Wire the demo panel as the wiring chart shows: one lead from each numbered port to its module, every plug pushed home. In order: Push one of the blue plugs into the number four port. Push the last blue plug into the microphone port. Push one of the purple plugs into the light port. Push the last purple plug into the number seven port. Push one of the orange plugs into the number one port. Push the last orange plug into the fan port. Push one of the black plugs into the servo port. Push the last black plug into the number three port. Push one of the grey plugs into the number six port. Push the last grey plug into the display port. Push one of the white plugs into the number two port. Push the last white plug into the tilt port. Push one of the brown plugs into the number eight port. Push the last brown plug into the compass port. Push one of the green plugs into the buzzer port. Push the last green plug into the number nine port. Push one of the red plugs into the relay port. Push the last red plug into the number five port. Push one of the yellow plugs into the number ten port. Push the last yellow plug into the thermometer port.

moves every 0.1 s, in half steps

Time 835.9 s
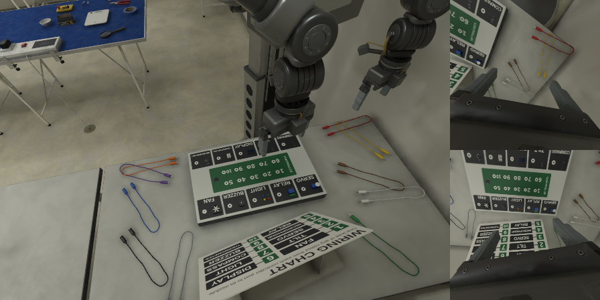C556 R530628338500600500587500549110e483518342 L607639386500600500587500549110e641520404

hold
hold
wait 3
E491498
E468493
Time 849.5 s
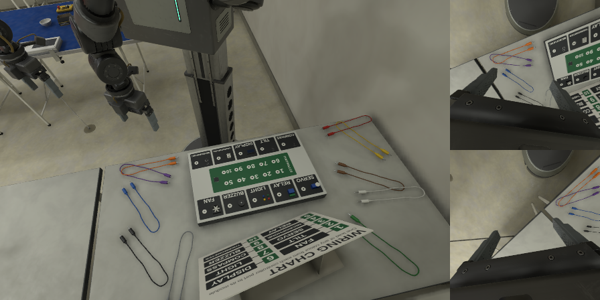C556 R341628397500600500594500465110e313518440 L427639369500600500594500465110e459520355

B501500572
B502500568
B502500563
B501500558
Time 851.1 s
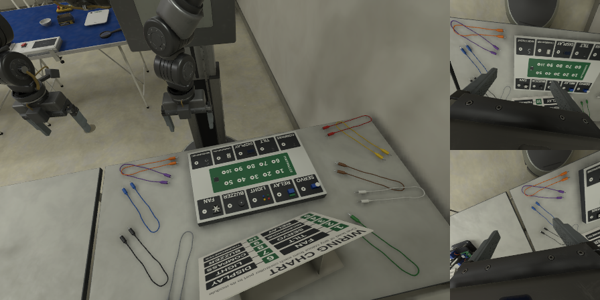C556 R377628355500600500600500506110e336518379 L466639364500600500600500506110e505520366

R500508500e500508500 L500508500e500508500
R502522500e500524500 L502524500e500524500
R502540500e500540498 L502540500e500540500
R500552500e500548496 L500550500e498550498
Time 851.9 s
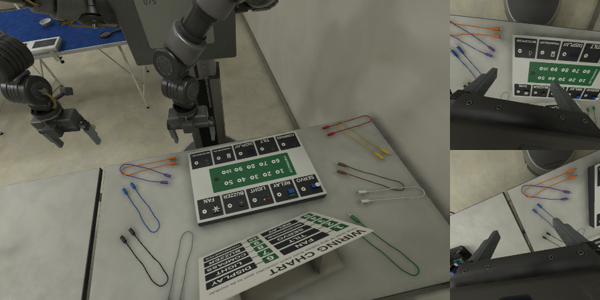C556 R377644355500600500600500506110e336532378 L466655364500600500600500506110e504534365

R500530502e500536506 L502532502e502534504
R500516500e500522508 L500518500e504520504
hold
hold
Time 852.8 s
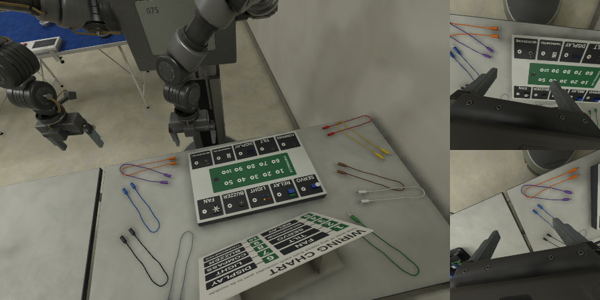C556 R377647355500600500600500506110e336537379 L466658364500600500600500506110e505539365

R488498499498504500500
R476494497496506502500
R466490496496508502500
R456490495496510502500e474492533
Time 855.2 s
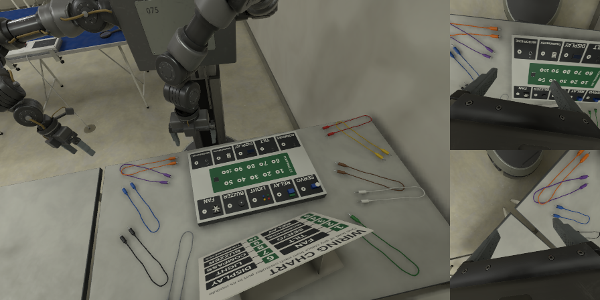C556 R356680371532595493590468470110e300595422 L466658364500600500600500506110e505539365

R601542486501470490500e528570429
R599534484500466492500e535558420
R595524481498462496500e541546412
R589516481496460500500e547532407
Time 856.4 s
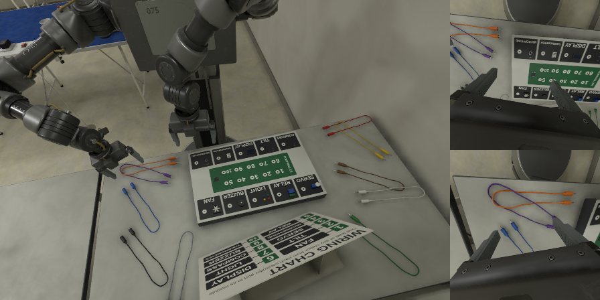C556 R397688357520598507587479545110e329603371 L466658364500600500600500506110e505539365

R501488474491474518500e547464453
R497488474491478518500e540464460
R495488476491482516500e534464468
R495488480493486514500e530468474
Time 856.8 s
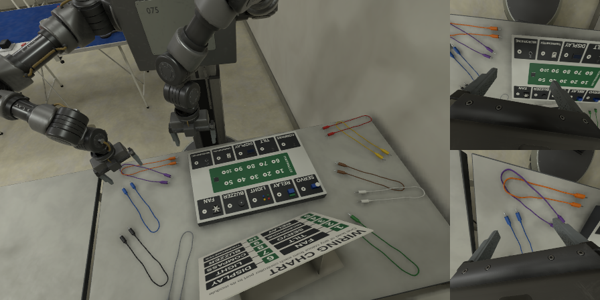C556 R397686352507600503579493560110e337595363 L466658364500600500600500506110e505539365

R495488484495488510500e523476481
R495492488496492508500e517482487
R496494492498494506500e513488491
R498496496e508494494
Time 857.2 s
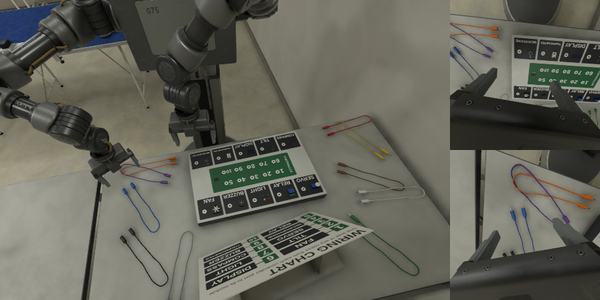C556 R396684349500600500576500566110e341591360 L466658364500600500600500506110e505539365

Re502496498
hold
hold
hold
hold
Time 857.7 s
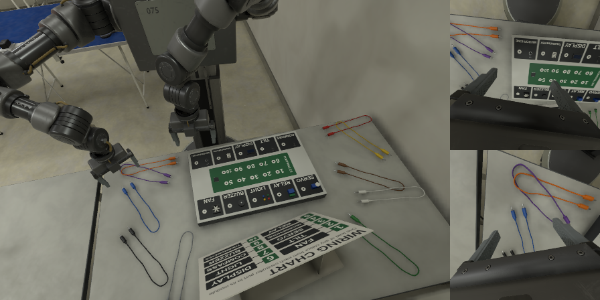C556 R395684349500600500575500566110e341590359 L466658364500600500600500506110e505539365

R496516506498500500482
R491534512498500500460
R485554517500500500460
R481568521500500500460
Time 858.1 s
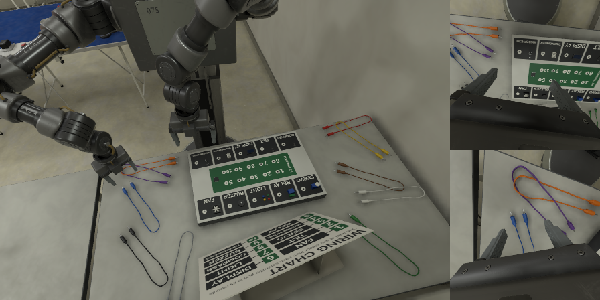C556 R393692352500600500575500566071e340595361 L466658364500600500600500506110e505539366

R481572523500500500460
R483570521500500500460
R489558513498502500472
R496544506e502526506
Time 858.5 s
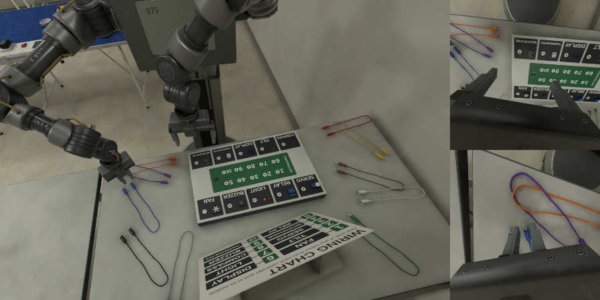C556 R390706355500600500576500565022e338605364 L466658364500600500600500506110e505539366

R500528500e504512500
R502516500
hold
hold
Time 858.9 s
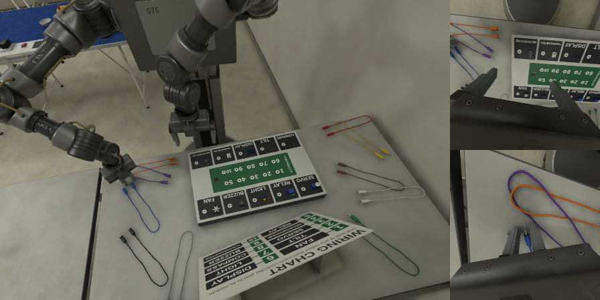C556 R390709355500600499576500565022e339607364 L466658364500600500600500506110e505539365

R500500500500500500478
R500500500
hold
hold
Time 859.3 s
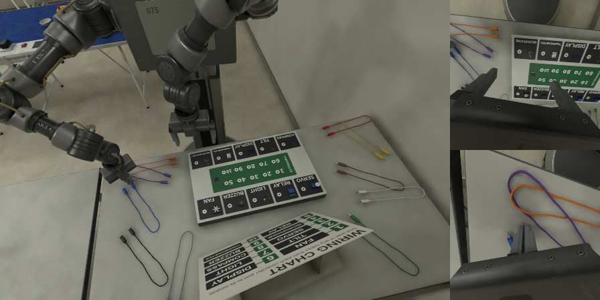C556 R390709355500600499576500565002e339607364 L466658364500600500600500506110e505539365

hold
hold
R500490500 L500500500500494504460e523510489
R504478500 L500500500501486510460e545522481
R514458497496498496500 L502498500505472516460
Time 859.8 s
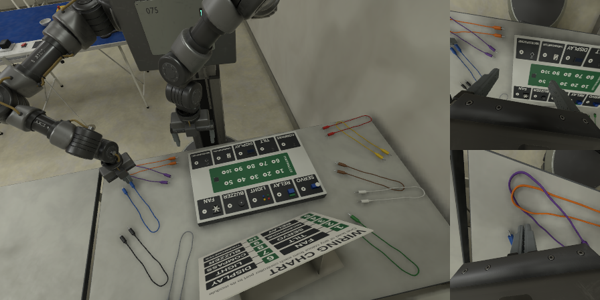C556 R391706355500600499576500565002e339606364 L466658364495600501599505513096e509541364

R527438491490496491500 L502498500507462522460
R543414486485496485500 L500496496510452529460
R559400481479496481500 L496492492514446535460
R575400476471494474500 L495488486520444535467
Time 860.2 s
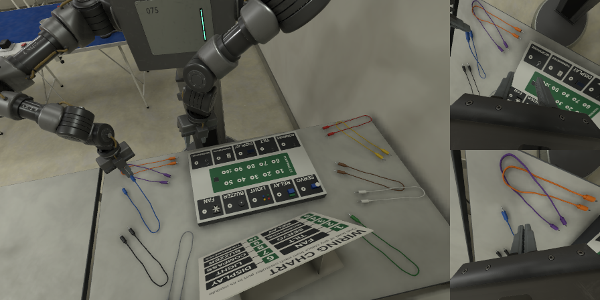C556 R401687352512598486574500568002e336598364 L465657363473596504585522548038e528547360

R592408471466494468500e490470501 L493488480524444535500
R604424468460492460500 L489486473526446536500
R610440466456492455500 L488484469530448534500
R602460470456494455500 L486484469534450532500
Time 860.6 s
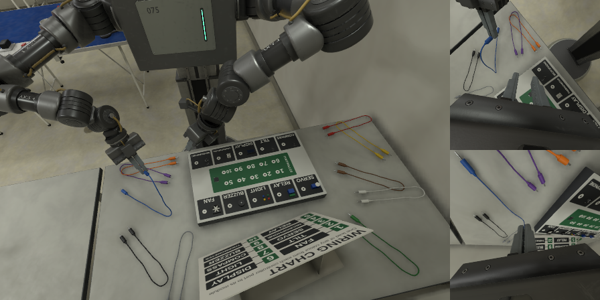C556 R423673345539583461570500572002e334598366 L463654357449585507553525581027e548557360

R590472471460494458500 L484486469536452532500
R563482478470496468500 L482490469540454532500e562566510
R539488482479498479500 L478492467542456534500e552572509
R521494491489500487500 L474496466546460533500e540580506
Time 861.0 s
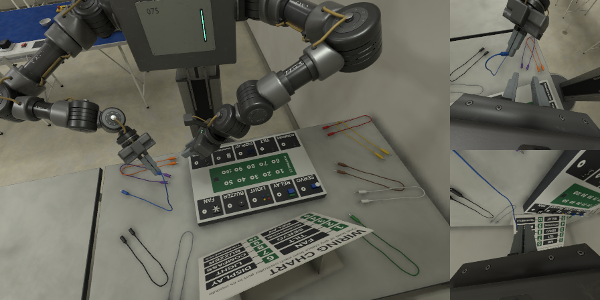C556 R435669341555566449568500573002e330614374 L459652351427568509519507598027e561571362

L472500464548462533500e530582504
L472504464550466531500
L470506466550468531500
L470518470550474529500
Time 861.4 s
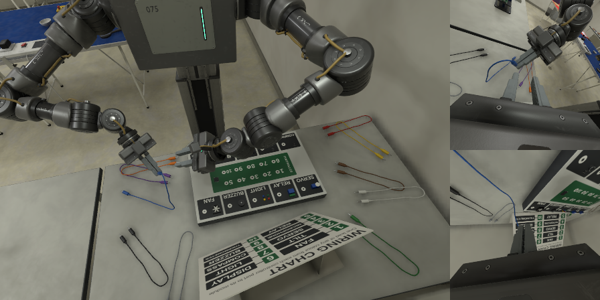C556 R435669341556564448568500573002e330616376 L453653343412546511497471596027e565589362

L470526472545480525500
L473534478535486518500
L477538485525490513500
L482534491514494509500
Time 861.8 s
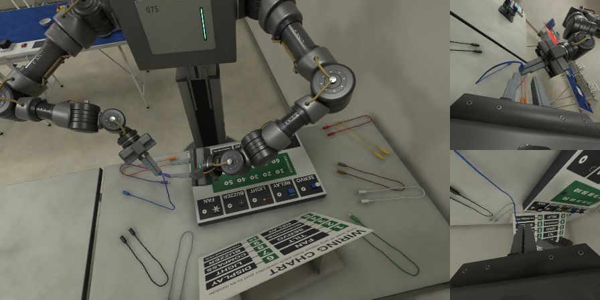C556 R435669341556564448568500573002e330616376 L448661339406532512494449586027e561605363

L486526495508496504500
L492512500
hold
L500500500
hold
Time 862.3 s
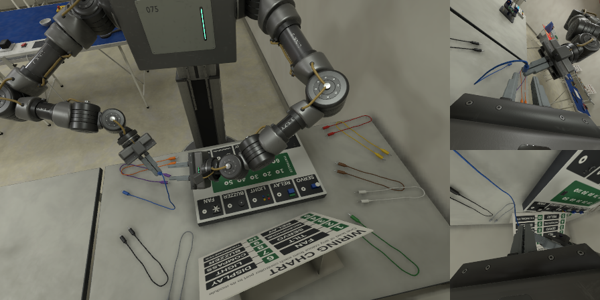C556 R435669341556564448568500573002e330616376 L446663339406531512493447584027e559610364

hold
L492500500
L480500499
L466500500
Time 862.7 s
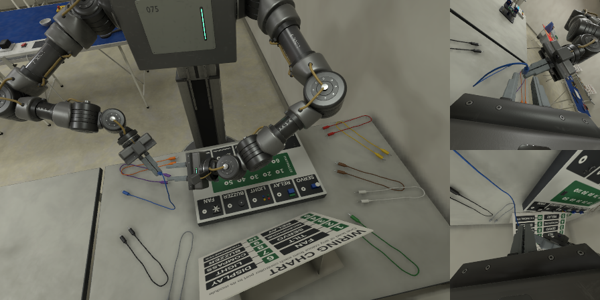C556 R435669341556564448568500573002e330616376 L444663338406531512493447585027e558610363

L458502500
L464502498
L474500499
L486500499
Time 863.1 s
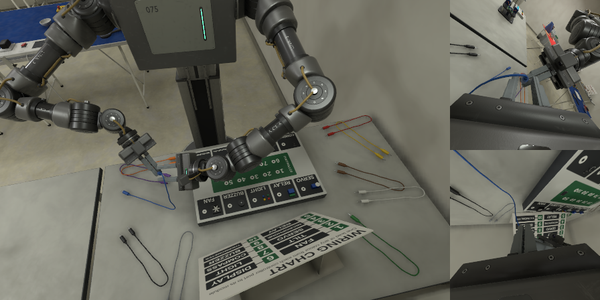C556 R435669341556564448568500573002e330616376 L437663338406531512493447584027e552611361

hold
hold
L502498500500500502473
hold
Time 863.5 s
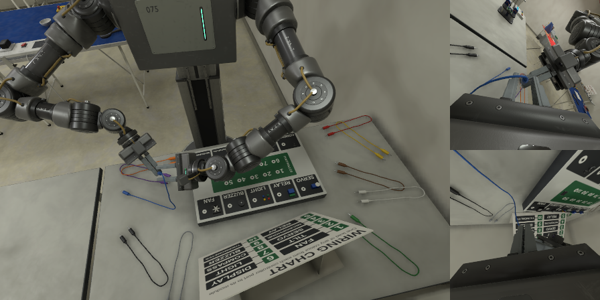C556 R435669341556564448568500573002e330616376 L437663338405530512494447584021e551612361

hold
hold
hold
hold
R500500500498500500520
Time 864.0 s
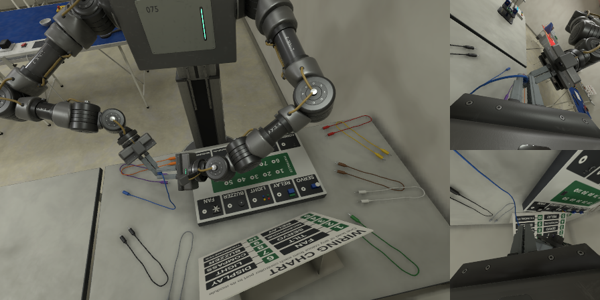C556 R435669341556564448568500573002e330616376 L437663338405530512494447585011e552612361

hold
R500500502500500500500
hold
L500500500
hold
R498498502
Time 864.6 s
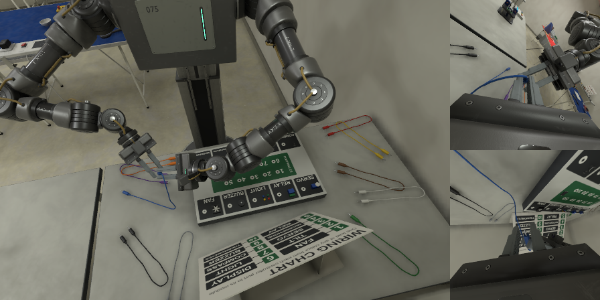C556 R435669341556564448568500573022e330616376 L437663338405530512494447585011e552612361

R496494504
R485488509502498502500
R473486514506496506500
R459488514511494513500
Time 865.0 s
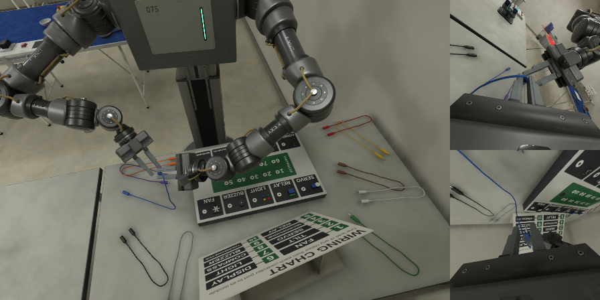C556 R432667343555566449567500574022e328613376 L437663338405530512494447584011e552612361

R443496513519488521500
R428512506526484532500e497412476
R416530497532480542500
R412546493533480548500
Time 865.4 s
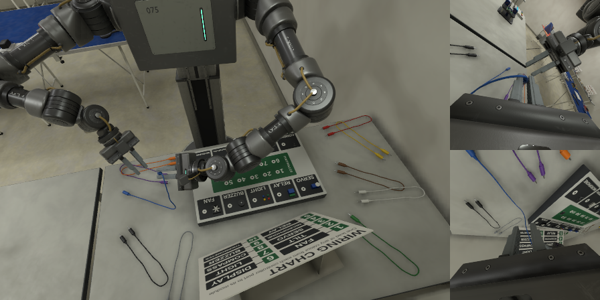C556 R418670344545583467559501581022e326597373 L436663338405530512494447585011e552612361

R410558493533478552500
R412570493531478552500
R418578493527480548500
R428580496522484539500
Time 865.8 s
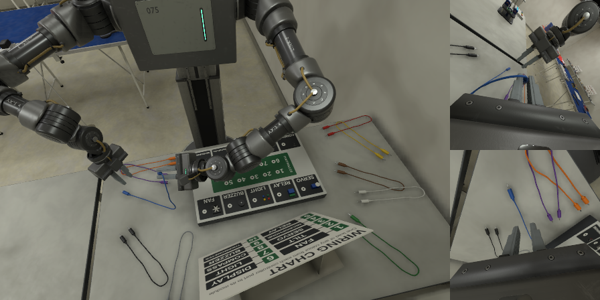C556 R400683343516598492546500589022e335594365 L437663338405530512494447585011e552612361

R444572497514488531500e542520472
R460554498509492521500e529516482
R478536499503496510500e517512491
R490520501502498504500
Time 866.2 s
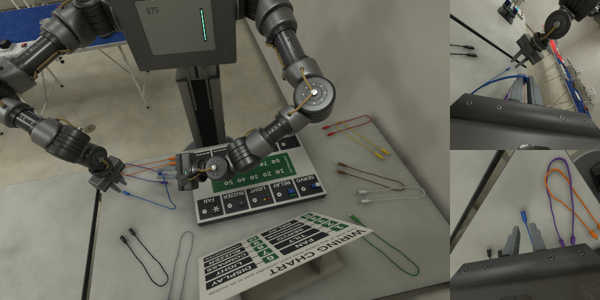C556 R391695342501600500540500592022e340597361 L437663338405530512494447584011e552612361

R496508502
R500502500
hold
R500498500
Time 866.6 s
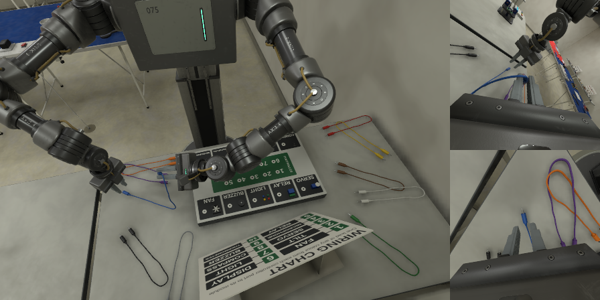C556 R391696342500600500540500592022e341598361 L437663338405530512494447584011e552612361

R496500502
R488508505
R479520509500502500500
R469534512
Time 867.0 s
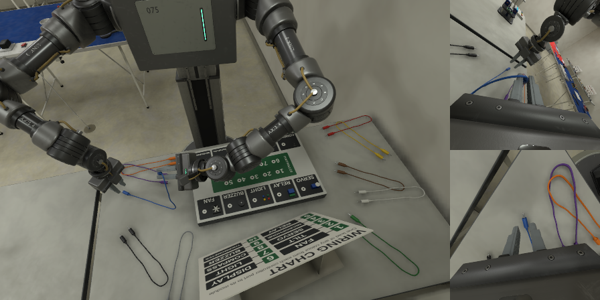C556 R388699343500600500540500592022e339599362 L437663338405530512494447585011e552612361

R465544514
R475542511
R492534506
R498524502
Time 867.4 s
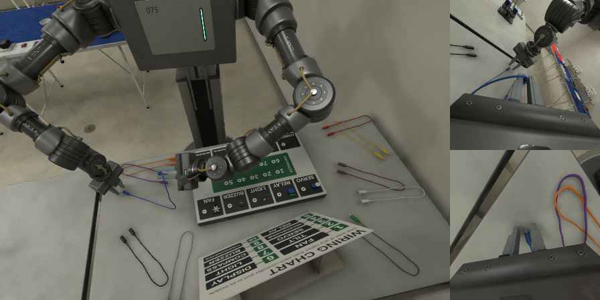C556 R383707345500600500540500591022e337604365 L436663338405530512494447585011e552612361

R502514500
hold
hold
R500500500500502500478
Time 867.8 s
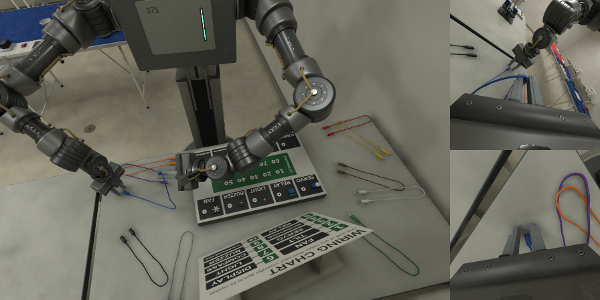C556 R383709345500600500541500591022e337605365 L437663338405530512494447585011e552612361

hold
hold
hold
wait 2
R500492502
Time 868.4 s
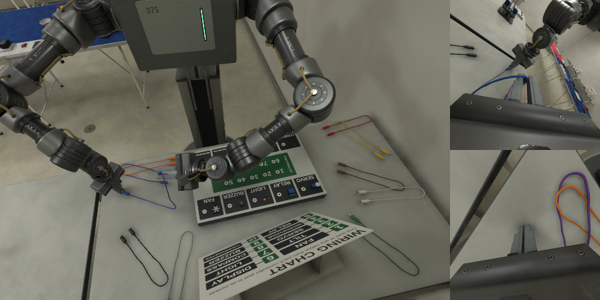C556 R383709345500600500541500591002e337605365 L437663338405530512494447585011e552612361

R502480502
R512462503498498496500
R528446506494498492500 L502500502498500498500
R546430509493498486500e484460503 L516500505496498496500
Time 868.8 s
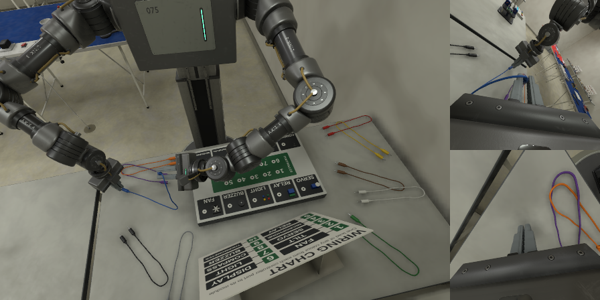C556 R386701345503600498541501591002e335602366 L437663338406531512494447585011e552612361

R561416512491498479500e484460505 L534500506492496494500e530478504
R579410515490496473500e481464509 L561502512486494491500e553468511
R591410517488496469500 L587502517481494485500
R601422520486494463500 L611504522477492481500
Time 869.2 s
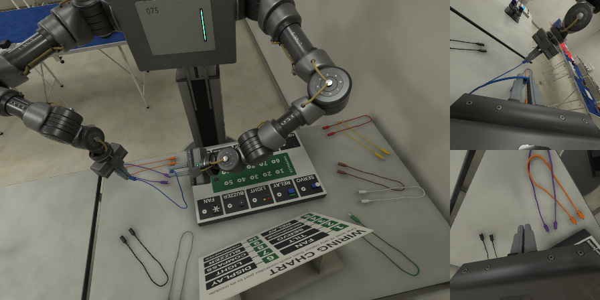C556 R399686348518598491539501592002e332594367 L446664340407537506488454588011e563606364

R609436522484494457500 L627506523473492476500
R621454523481494451500 L633508526473492474500
R627464523479496447500e489558521 L633510526478494473500e591444557
R619474523481496447500e495570524 L635514526480494471500
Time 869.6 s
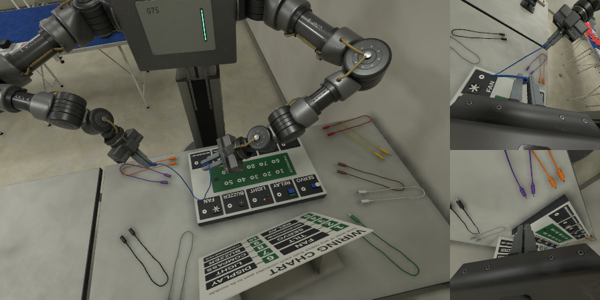C556 R426673353551584480535501594002e330600370 L476665346416554491475477594011e583595375

R599480518483496455500e497576526 L633516526480496469500
R573486512488498465500 L627522525484498471500e572478576
R548490509491500477500 L617528523486498473500e562496576
R524498503495500488500 L597536518489498477500
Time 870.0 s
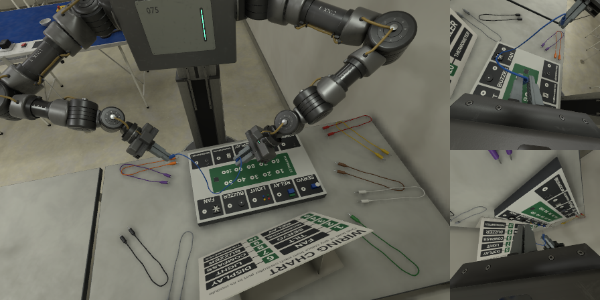C556 R442669356570566474534501594002e330612373 L502670351429568481469495595011e599589391

L573538512493500484500
L546534507499500490500
L524526503500500494500
R500500500 L510514503
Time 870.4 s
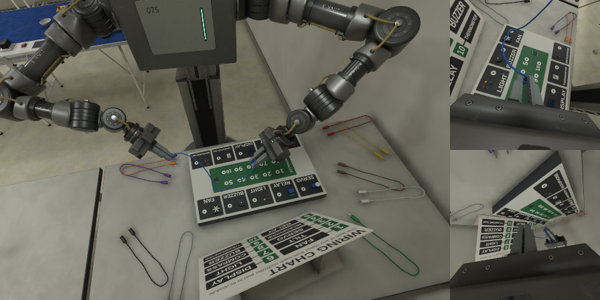C556 R443669356572564474534501594002e330614374 L513676353435573479469500595011e602591396

hold
hold
hold
hold
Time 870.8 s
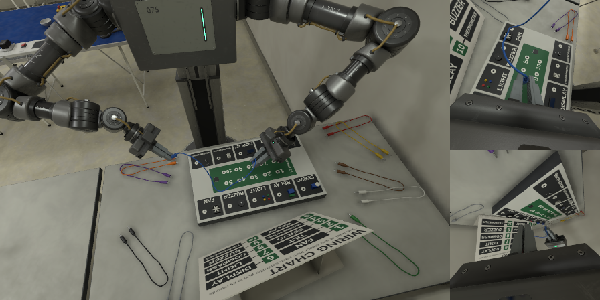C556 R444669356572564474534501594002e330614374 L514677353435573479469500595011e603591397

L482502493
L465506488
L445510483
L437516480
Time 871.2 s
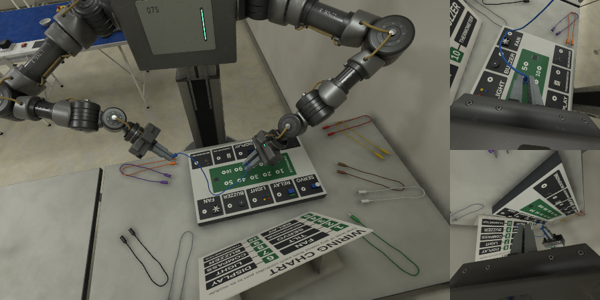C556 R444669356572564474534501594002e330614374 L505678350435573479469500595011e598593391

L451530483
L473546490
L490552497
L500550502
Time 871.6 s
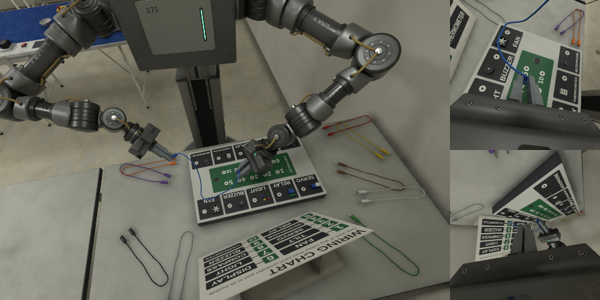C556 R444669356572564474534501594002e330614374 L500688348435573479469500595011e592600385

L502540502
L500532500
L498526500
L500528500500500500500
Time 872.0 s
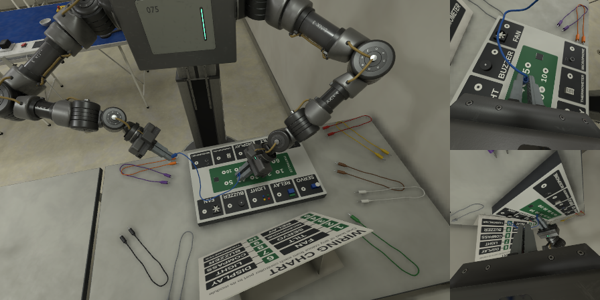C556 R444669357572564474533501594002e330614374 L500692348434572478469501595011e591604385

L500534500
L500538500
L498524500
L498512500
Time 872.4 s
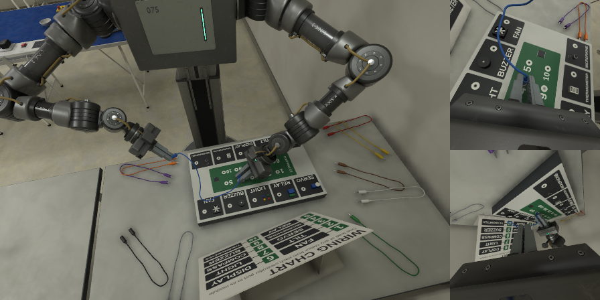C556 R444669356572564474533501594002e330614374 L500696348434572478469500595011e591606385

L498508500
L498502500
L498500500
hold
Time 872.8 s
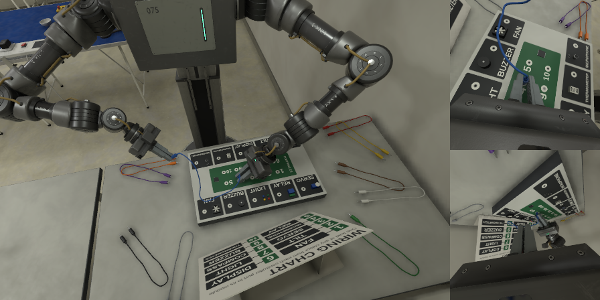C556 R444669356572564474534501594002e330614374 L500696348435573479469500595011e591606385

L500500500
hold
hold
L500500500500500500517
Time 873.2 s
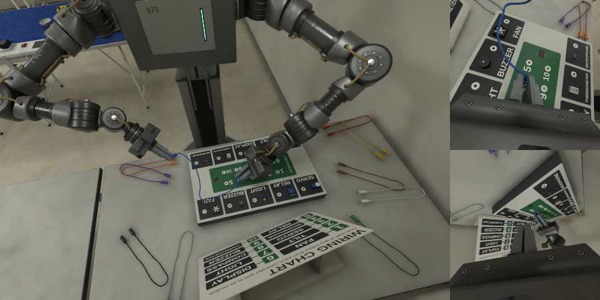C556 R444669356572564474534501594002e330614374 L500696348435573479469500595011e590606385

hold
hold
hold
L502496500
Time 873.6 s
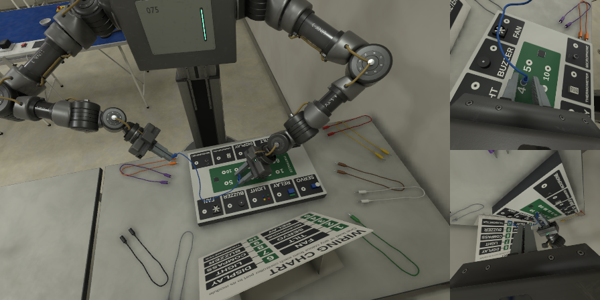C556 R444669356572564474534501594002e330614374 L500696348435573479469500595028e591606385

L506492502
L516480505500500496500
L529464510503500490500
L539442514507500484500
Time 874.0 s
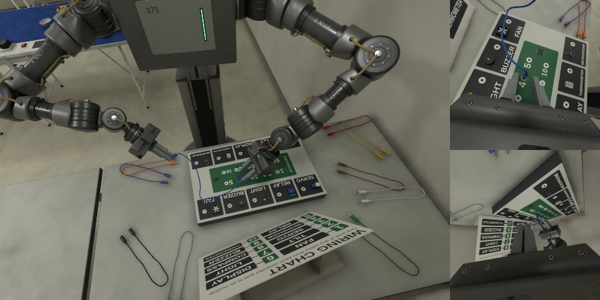C556 R444669356572564474534501594002e330614374 L505690350438576479469500595028e593602386

L547424517509498476500e518412503
L545406515511496477500e516402505
L535394514513492485500e517406517
L513394515510488501500e518428527
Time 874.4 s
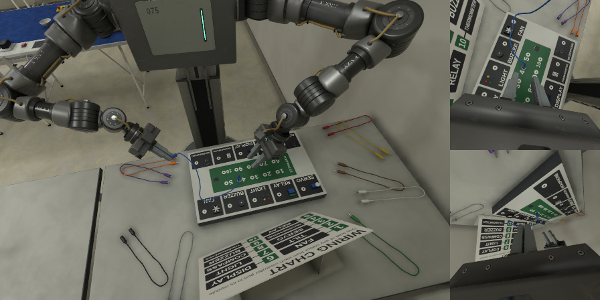C556 R443669356572564474533501594002e330614374 L513670353449584483465498593028e597584389

L481402515507484518500
L445420519508482533500
L415442523508480543500
L390460524509480547500
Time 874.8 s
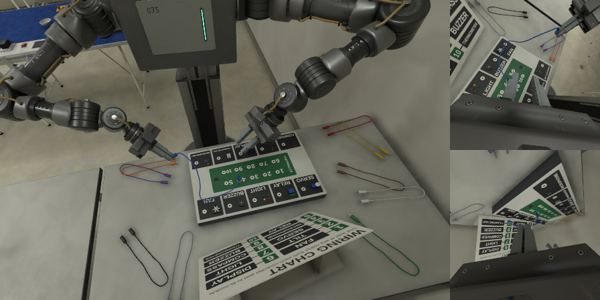C556 R444669356572564474534501594002e330614374 L500655357432570478454483587028e601581394

L377474521509482547500e476560467
L369486519509484547500e459572450
L371496515511486545500
L377508509512488543500
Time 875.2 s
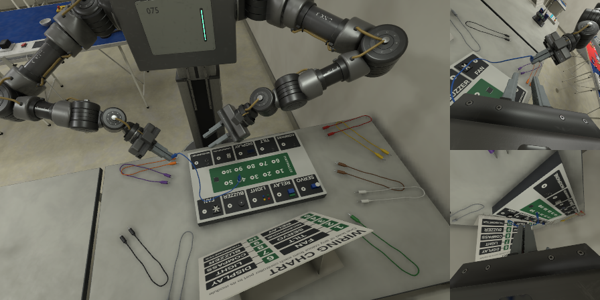C556 R443669356572564474534501594002e330614374 L473652360416548475454461580028e593595384

L394520502510490537500
L414532497506492530500
L438540494505496522500
L460540494503498514500
